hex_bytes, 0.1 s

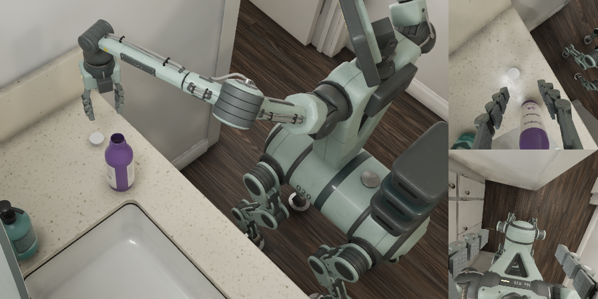R 238 940 1240, 0 100 0, 72 0 70, 116. L -180 1140 882, 0 100 0, 92 0 38, 56. Camera 2100, 8 82 56, 100 -10 0

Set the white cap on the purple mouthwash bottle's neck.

80080080080080080000180C7DB8867F87F877583D
